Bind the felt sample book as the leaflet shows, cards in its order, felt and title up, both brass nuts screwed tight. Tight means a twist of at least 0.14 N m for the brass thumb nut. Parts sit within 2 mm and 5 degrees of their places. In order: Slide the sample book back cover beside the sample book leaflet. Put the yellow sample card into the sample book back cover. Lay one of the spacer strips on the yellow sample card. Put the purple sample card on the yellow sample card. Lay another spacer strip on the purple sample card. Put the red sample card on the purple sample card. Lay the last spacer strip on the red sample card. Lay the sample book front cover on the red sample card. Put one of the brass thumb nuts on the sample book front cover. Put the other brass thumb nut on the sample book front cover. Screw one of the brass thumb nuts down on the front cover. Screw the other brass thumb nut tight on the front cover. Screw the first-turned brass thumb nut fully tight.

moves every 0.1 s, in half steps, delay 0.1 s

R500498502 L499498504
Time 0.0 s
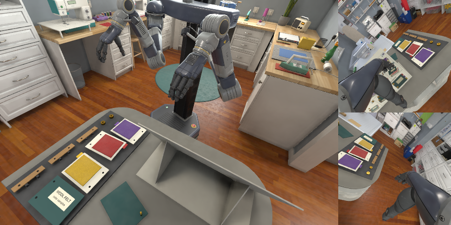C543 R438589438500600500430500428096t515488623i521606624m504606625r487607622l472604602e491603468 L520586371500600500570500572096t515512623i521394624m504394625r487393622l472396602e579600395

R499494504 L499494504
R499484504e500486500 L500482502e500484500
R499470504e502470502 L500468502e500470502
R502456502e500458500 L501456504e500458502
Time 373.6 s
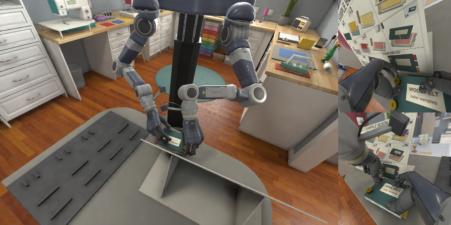C543 R511642360568570477481487403048t516515624i524577625m507580625r490540566l479539559e439616463 L530641342500600500476500597027t515475624i524433626m507433626r490460566l478461560e600599384

Rm497499501 L502504502500504500500t500498499m500501499
Rt491493500 L500504500500534500500t500491497i498508497m499503498r500500499l501499499
Rm497499501 L500504498500574500500r500500497l501500497e571480513
Rt491494500m497498501 L502502500500596500500t500490497i499506498m500505498l501500497e589466515
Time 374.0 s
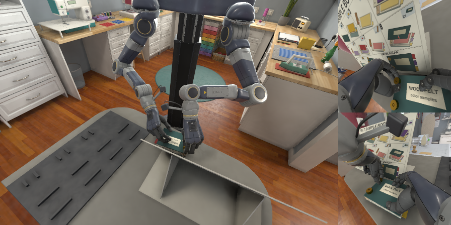C543 R511642360568570477481486403048t516515624i524577625m506579626r490540566l479539559e439616463 L530642343499600500486500599016t516471625i524439625m506439625r490460566l479461559e603599385

L502502500500602500500t499489497r500500497e586454510
Rm498498500 L500504502500600500500t499488496i499507498m500505498r500500497l501499498e571442501
Rt491495499m498497500 L499504504500596500500t500488496i499508498r500500497l500499498
L500504502500586500500t501488496m500506498l500499498
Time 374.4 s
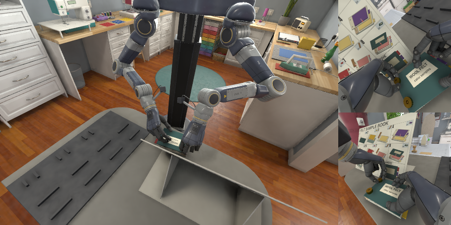C543 R511642360568570477481487403048t516515625i524577625m506579626r490540566l478539559e439616463 L529642342501600500562499579013t515468624i524440625m506441624r490460561l479461556e622585386

Rt490496499m498497500 L502502502500576502500t502487496i499509497r500499498l500500498
Rt490497500m498497500 L502502502502572500500t502485496r500499498l500499498
Rt490498500 L502504502502572500500t502485495i498510497m499507497r500499498l500499498
Rt490499500m498496500 L499502504500554502500
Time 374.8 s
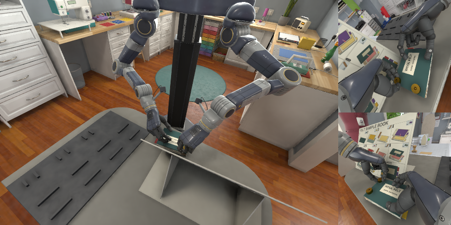C543 R511642360568570477481487403048t516514624i524577625m506578625r490540566l479539559e439616463 L529642342500600500592500539012t516468624i525440625m506441625r490459559l479460554e623578383

L499502504500526502500t502485495r500499498l500499498
Rt490499499
Rt490500499m498495500
hold
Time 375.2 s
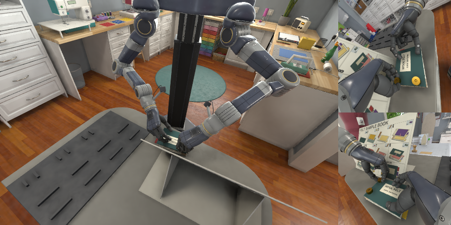C543 R511642360568570477481487403048t516514625i524577625m506578625r490540566l479539559e439616463 L529642342499600500599501516012t516468624i524440625m505442624r490458556l478458551e622579382

Rt490501499 Lt501493498i499505499m500503499
L500500502t500501500i500499500m500499500
Rt490502499m498494500 L502500502500482498500t500502500i500498500m500498500
L502502502500454498500t500502500i500497500m500497500
L502502502500436500500t500503500i500496500m500497500e514510513
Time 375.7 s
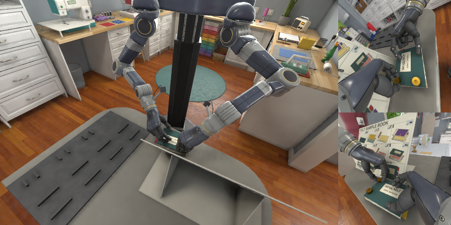C543 R511642360568570477481487403048t516514624i524577625m506578625r490540566l479539559e439616463 L529642343500600500597500525016t515470624i524438625m505440625r490458556l478458551e623578383

Rt490503499m498493500 L502500500500430500500t500508500i500489500m500490500r500501502l500501502e505532519
L500500498500424500500t500506500i500488500m501489500r500501504l500501503
Rt490504500 L501500496500418500500i499489500m501491500l501503504
Rm498493500 L499500496500410500500i500497500m501497500r500501506l501501505
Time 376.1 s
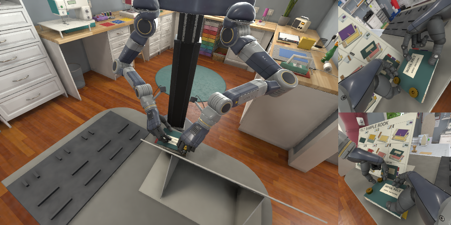C543 R511642360568570477481487403047t516515624i524577625m506578625r490540566l479539559e439616463 L530642343500600501570500571033t515477624i524428625m506429625r490459559l478459553e622587387

Rt490504500 L501500496498402500500e437560500
L500500498498398500500i500503500m500501500r500501504l500500503e421548489
Rt490504499 L500500500500398500500t500501500e408538483
L502500500500416498500r500500502l500500502e417524484
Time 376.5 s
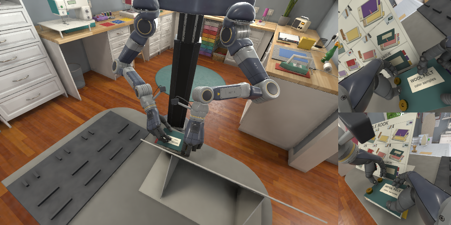C543 R511642360568570477481487403046t516516625i524577625m506578626r490540566l479539559e439616463 L530641342499600500505500600034t515477624i524427625m506428625r490460565l479461558e606598385

Rt490504498m498492499 L502500502500456498500
hold
hold
Rm498492499 L500502500500500498500
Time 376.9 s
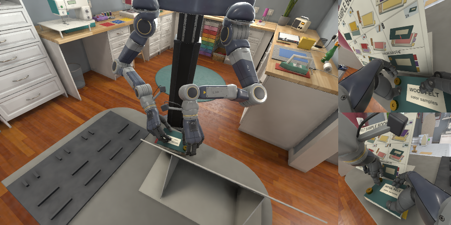C543 R511642360568570477481487403046t516516624i524577625m506577626r490540566l479539559e439616463 L530641343499600500476500597034t515478624i524428625m506428625r490460566l479461560e601599385

hold
Rt490505499 L500500500
Lt500494500i500507500m500507500
Rm498492498 L500502500t500490500i500511500m500511500
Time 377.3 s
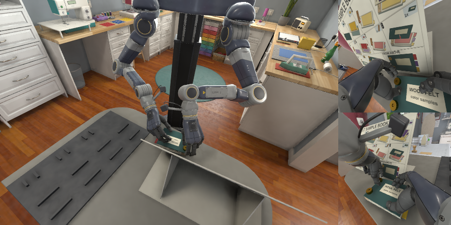C543 R511642360568570477481486403046t516516624i524577625m506577626r490540566l479539559e439616463 L530642343500600500476500597034t515478624i524429625m506429625r490460566l479461560e600599384

Lt500490500i500512500m500511500
Lt500492500i500505500m500505500
L500502500500516500500t500501500i500502499m500499500
L498504500500550500500t501494498i499505498m500501499r500500499l500500499
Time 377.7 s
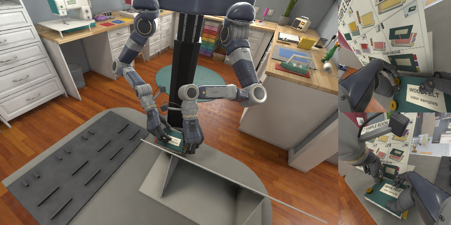C543 R511642360568570477481487403045t516516624i524577625m506577625r490540566l479539559e439616463 L530641343500600500477500597018t515471625i524436626m506440625r490460566l479461560e601599385

L500504500500576500500t501494498i499505498r500500497l500500498e573478512
L500502500500586500500t500491498i499505499m500504499l500500497e577466511
Rt489505499 L500502500500588500500t499491498m500504499r500500497e571458509
Rm499491499 L500502500500588500500t498490498i499505499m500505499r500500497l501500498e562450504
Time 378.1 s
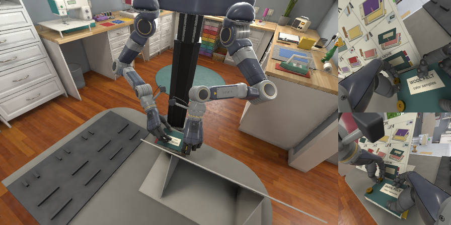C543 R511642360568570477481487403045t516517624i524577625m506578625r490540566l479539559e439616463 L529642343500600500524500597015t517470624i523440625m506439625r490460564l479461558e613595386

L500502500500584500500t498489497i499506498m499506498l501499498e548442493
Rt490500499 L502504500502578500500t498488496i499507498r500499497l500499498
Rm498496501 L502502498500560502500t499487496m500507497l500499498
Rt490499499 L502502498500530502500t499486496i499508498r499499498l500500498
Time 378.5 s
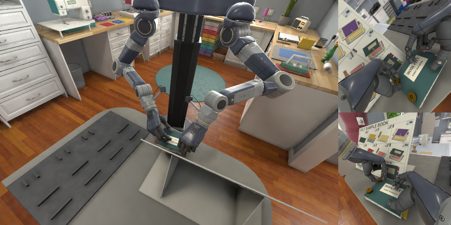C543 R511642360568570477481487403040t516520624i524577625m506574624r490540566l478539559e439617463 L529642343501600500576499565014t517469624i523440625m506440625r491460561l479460555e623583385

Rt490498499m498498501 Lt499484496m500508497r499499498l500499498
L500502498500502500500t499483495i499508497l500499498
Rt490497499m498499502
Rm498500502 Li498508497r500499498l500500498
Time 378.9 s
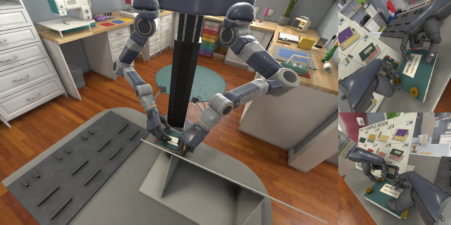C543 R511642360567570477480486403040t516520624i524577625m506573624r490540566l479539559e439617463 L529642343500600500584500554013t517469624i524441625m506440625r490458558l478459552e624580384

Rt490496499m498501502 Lt499490497i499505499m500505498r500499499l500500499
Rt490496500m498502502 L502500498t500499500i500501500m500501500r500500501l500500501
Rt490495500m498503502 L502500500500486500500t500501500i500499500m500499500
Rm499504503 L500500500500460500500t500503500i500497500m500497500
Rt490494500 L500500500500436500500t500504500i500496500m500496500
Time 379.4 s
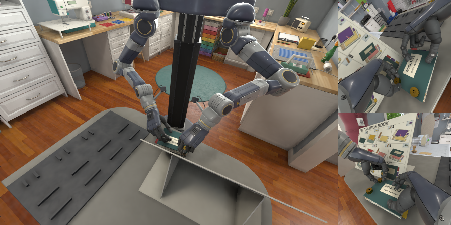C543 R511642360567570477480486403040t515520624i524577625m506573624r490540566l479539559e439617463 L529641343500600500579500561017t517471624i524439626m506439626r490458558l478459553e623583385

Rm498505503 L500500500500422500500t500507500i500491500m500492500r500501501l500501501e466550508
Rt490493500m498506503 L500500500500414500500t499508500i500491500m500492500r500500503e449550501
Rt490492500m498507503 L500500500500412500500t499505500m500494500r500500504l501502503e436546494
Rm498508503 L498500500500414500500t499501500r500500504l501501503e425540488
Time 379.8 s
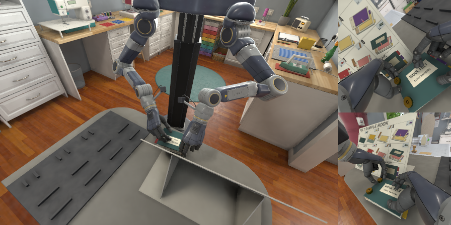C543 R511642360567570477480486403040t515520624i524577625m506573625r490540566l479539559e439616463 L530641343499600500540500592031t516477624i524431626m506431625r490459559l478459553e617591386

Rt491491500 L500500500500414498500r500500502e417530484
Rm498509503 L500500502500430498500r500500502l500500502e427520486
Rt491490500m498509503 L500502502500464498500r500500502
Rt491489500m498510503 L500502502500490498500l500500502
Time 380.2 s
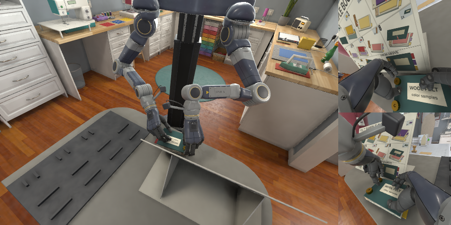C543 R511642360568570477480487403040t515520624i524577625m506574625r490540566l479539559e439617463 L530641343499600500478500597034t515478624i524429626m506429625r490459564l478461557e601598384

Rm498511503
Rt491488499 L500500500r500501501l501500502
Rt491487499m498512503
Rm498513503 Lr500501501
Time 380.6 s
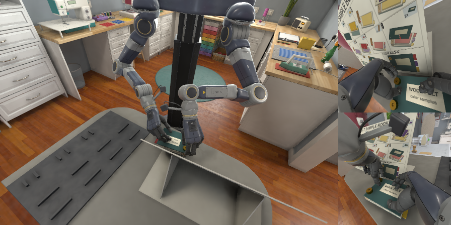C543 R511642360567570477480487403041t515520624i524577625m506574625r490540566l479539559e439617463 L530641343500600500476500597034t515478624i524429626m506429625r490459565l479461559e600598384

Rt491487500 L500500498
Rt491487500m498512503 L498502498
hold
Rm498509502 L500500500
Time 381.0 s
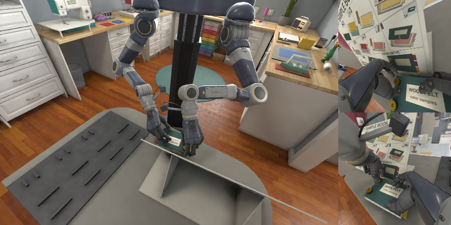C543 R511642360568570477480487403045t516517624i524577625m507579626r490540566l479539559e439616463 L529641342500600500476500597034t515478624i524429626m506429625r490460566l479461560e600598383

Rm498508502
Rt491488500 Lt500496500i500504500m500504500
L502502500t500488500i500512500m500512500
Rm497507501 L502504502t500488500i500512500m500512500
Lt500497499i499502499m500502499
Rm497505501 L502504500500504500500t501492497i499502498m500501498r500500499l500500499
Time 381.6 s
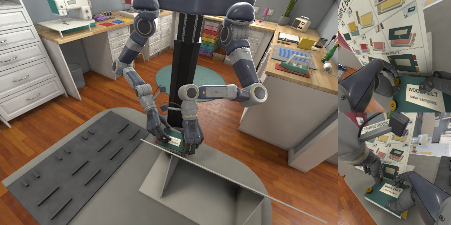C543 R511642360568570477481487403046t516517624i524577625m507580626r490540566l479539559e439616463 L529641343499600500476500597017t515471625i524439626m506439626r490460566l479461560e600598384

Rm498504501 L500504498500532500500t501485495i499505498m499505497r500500497l500500497
Rm498502501 L500504498500564500500t501482494i499508498m499507497e561482510
L502502498498582500500r500500497l501500497e577470511
Rm498501501 L502502498498588500500t499483495m500506498r500500497l501499498e575462512
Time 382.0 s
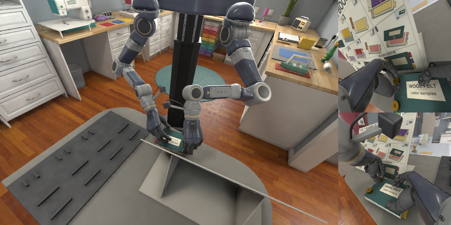C543 R511642360568570477481487403047t516517624i524577625m506581626r490540566l479539559e439616463 L529642343500600500508500600014t517468623i523440625m505439624r490460563l479461557e611595385

Rm498500501 L500502498500588500500l501499498e566452506
L500502498500586500500t498484495r500500497l500500498e553442498
Rm498499501 L500504498500582500500t499483495i499507498m500507497l500500498e539438489
Rt491493499m498498500 L500504498500572502500m500508497r500499497l500500498e523442484
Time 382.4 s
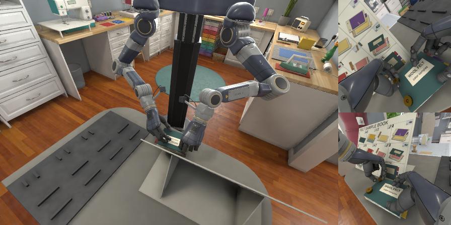C543 R511642360568570477481487403050t517514625i524577625m506581626r490540566l478539559e439616463 L529642343501600500566500575008t517464623i523443624m505439624r490460560l479460554e622583385

Rt492496499m498497500 L503504496500544502500l500499498
Rt493499500m499496500 L501504496500518502500r500499498
Rt493502500m499496500 Lt498488496i499503499r500499498l500499498
Rt492503500m499496500 Li499503499
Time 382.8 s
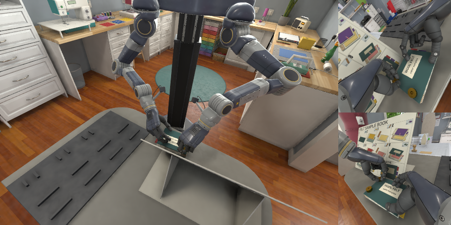C543 R511642360567570478481487403052t517511624i524577625m506580626r490540566l479539559e438616463 L529642343499600499584501554005t519462622i523445623m505439625r490459557l478459552e624578383

Rt493503500 Lm501509496r499499499
Rt495503500m499498500 Li500502499m501509497r499498499
Rt496503500
Rt496502500m499500500 Li499506498l501500500
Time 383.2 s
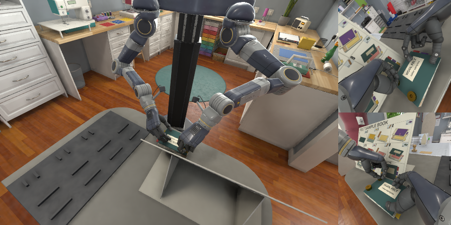C543 R510642360568570478481488403047t518515625i524577625m507577625r490540566l478539559e438616462 L529640342499600498584502554000t516455620i523443624m506441624r490458556l477459551e624578383

Rt496502500m499500500
Lm500508497
Lt501496499i499505499m500507498r500500501
Rm499500501 L503512507t500505501i500496500m500500499r500502504l501501503
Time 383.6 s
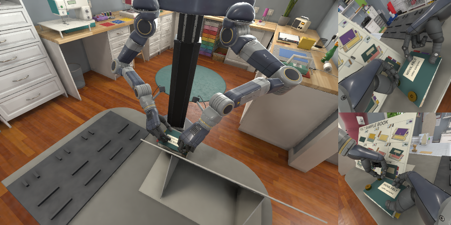C543 R510642360568570478481488403045t520516624i524577625m507577624r490540566l478539559e438616463 L529640342499600498584502554000t515455620i523444624m506442624r490457555l477459551e624578383

L503512507t500517503i500489501m501491501r500503507l502502506
L503508507t500524504i500485501m501486501r500501506l502500506
R504516501 L503504505t499524505r500501506l502500505
R502506502t494499500 L504498503t499522504r500501504l501501503
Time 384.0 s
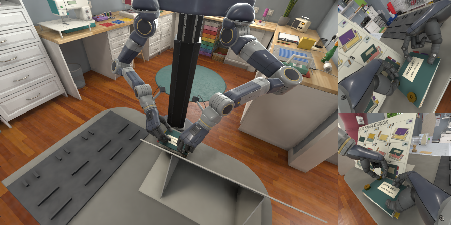C543 R511643360567571478481488403044t520518624i524577625m508578625r490540566l479539559e438616463 L529640342499600499584501554019t516465622i523431625m506431625r490459562l478460557e624578383

R502494502504504503500t493498500 L500488500t499511501r500501503
R501482504504512501500m498498500 L500482502t500501500
R501476504504520501500t497499500m499499500 L499486504500488498500
R499476506504526501500e546518517 L501494504500462498500t500497500
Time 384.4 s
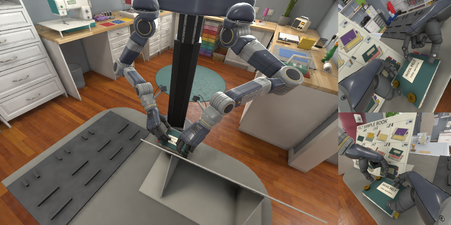C543 R511640360565572476475490404045t514517624i524577625m506577625r490540566l479539559e445620465 L529638342500600500584500555038t515481625i523428625m506428625r490460566l479461559e624577383

R497480506504528499500t501500500e531510508 L499498504500438500500
R497486504504526499500e518506499 L498500500500422502500
R500490502502518500500t501500500e511506494 L498500500500416500500
R500496502502508500500 L500500500500414500500
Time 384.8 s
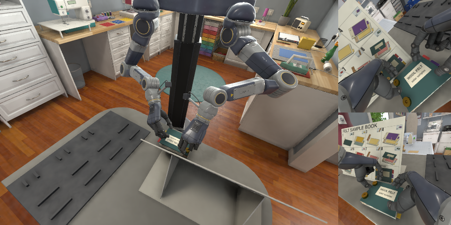C543 R510636361560572467459493409045t514517624i524577625m506576625r490540566l479539559e449621466 L529638343499600501556500583036t515479625i523428625m506428625r490460566l479461559e621583384

L500500500498412498500
L500500502498412498500e416532482
L499502504500426498500e426518484
L501502504500460498500
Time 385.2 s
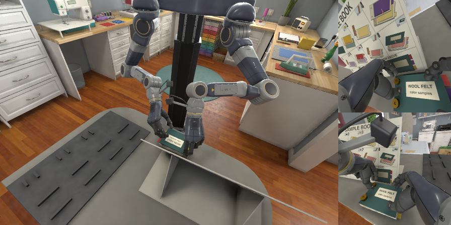C543 R510636360559573465455493411045t515517624i524577625m506576625r490540566l479539559e450621466 L529638342499600500494500600036t515479625i523428625m506428625r490460566l479461559e606592381

hold
L502500502
R502500502 L500500502500500500500
hold
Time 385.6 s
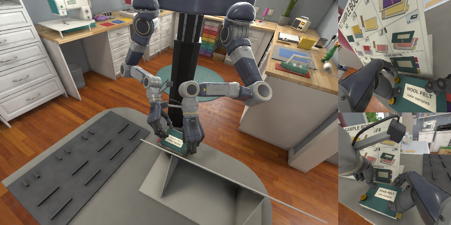C543 R510636361559573465455493411045t515517624i524577625m506576625r490540566l479539559e449621466 L530638343500600500476500597036t515479625i523428625m506428625r490460566l479461559e601594380

hold
hold
hold
L502498502
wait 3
Rt500496501i500506500m500502500r500500501
Rt500481500i499518498m500513499r500500511l500500502
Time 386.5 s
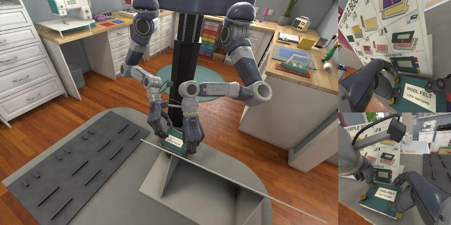C543 R510636361559573465456493411045t515517624i524577625m506577625r490540566l479539559e449621466 L529638343500600500476500597036t515479625i523428625m506428625r490460566l479461559e601594380

Rt499466495i499538491m500533495r498515536l500502522
Rt500457486i498545483m499541489r496560546l495531544
Rt502465483i498532485m498536486r496579529l490571532
Rt498481487i498516490r500573501l490579503
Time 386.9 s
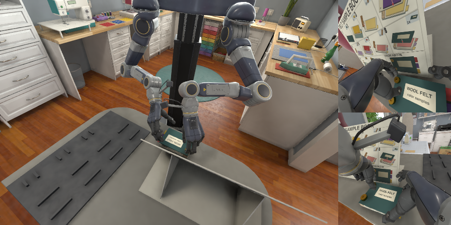C543 R510636361559573465456493411096t515471614i522624611m505619616r486592616l474569604e449621466 L529638343500600500476500597036t515479625i523428625m506428625r490460566l479461559e601594380

Rt500493493i499505496m499510493l494555481
Rt500498496m500506496l501519486
Rt501502501i500497502m500499502r500500502l503501500
R502500502t501510508i500489509m500489509r500489509l503492508
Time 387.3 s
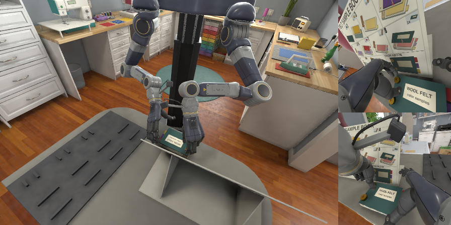C543 R510636361559573465456493411096t515465607i521629608m504629609r488629606l470621588e449621466 L529638343500600500476500597036t515479625i523428625m506428625r490460566l479461559e601594380

R502502502t500511509i500489509m500488509r500488509l502492508e491498496
R504510503498502500500t500510508i500489509m500488509r500488508l501496504e487496493
R506516501t500507504i500495503m500495503r500495503l500496504e489498496
R506520501498502498500t500505503i500495504m500496503r500497503e493498497
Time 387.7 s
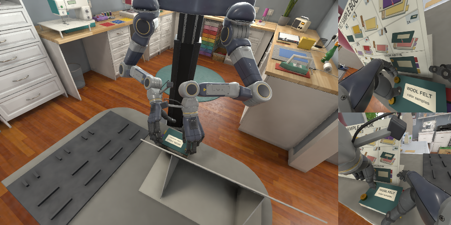C543 R510638361559572464455493411096t515477617i521616618m504615620r488615616l472614595e447621465 L529638343500600500476500597036t515479625i523428625m506428625r490460566l479461559e601594380

R504522501i500498501m500499500r500499501e493496497
R504522501t500498498i500495502m500497501e493496495
R504522501t500496498i500498501m500499501e491496492
R502522500t500501500i500499501m500501500e491496492
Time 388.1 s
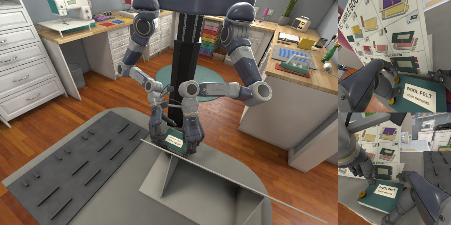C543 R511643360560572464454493411096t515478617i521612620m504613621r488614618l472611598e445620464 L529638343500600500476500597036t515479625i523428625m506428625r490460566l479461559e601594380

R500520500t500509504i500496502m500499500e493498493
R502512500t500503502i500501500m500501500e497498495
Rt500504502i500498501m500498501e498500498
Rt500498499i500503498m500501500
